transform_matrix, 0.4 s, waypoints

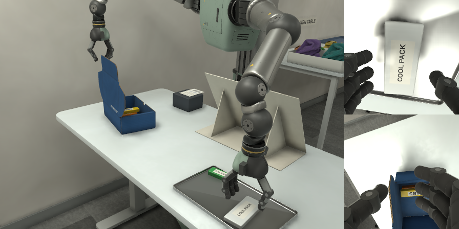R 623 -200 1016, 0 0 -100, -99 -13 0, 34, tips 0 -27 145, 23 25 146, 0 25 147, -23 25 147. L 371 752 810, -1 -1 -100, -47 88 -1, 73, tips 0 46 145, 23 -45 146, 0 -44 146, -23 -45 146. Base. Camera 822 1363 1361, -32 -87 -38, -94 34 2
right matrix: 0.127 -0.992 -0.004 0.623 -0.992 -0.127 0.003 -0.200 -0.004 0.003 -1.000 1.016; gripper: 0.034; thumb: 0.000 -0.027 0.145; index: 0.023 0.025 0.146; middle: 0.000 0.025 0.147; ring: -0.023 0.025 0.147
left matrix: -0.881 -0.473 -0.005 0.371 -0.473 0.881 -0.010 0.752 0.009 -0.007 -1.000 0.810; gripper: 0.073; thumb: 0.000 0.046 0.145; index: 0.023 -0.045 0.146; middle: 0.000 -0.044 0.146; ring: -0.023 -0.045 0.146
base: 0.000 0.000 0.000

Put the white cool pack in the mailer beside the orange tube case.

right matrix: 0.127 -0.992 -0.004 0.623 -0.992 -0.127 0.003 -0.201 -0.004 0.004 -1.000 1.016; thumb: 0.000 -0.027 0.144; index: 0.023 0.024 0.146; middle: 0.000 0.025 0.146; ring: -0.023 0.025 0.146
left matrix: -0.881 -0.473 -0.002 0.372 -0.473 0.881 -0.006 0.754 0.005 -0.004 -1.000 0.780; middle: 0.000 -0.045 0.146
base: -0.001 0.000 0.000
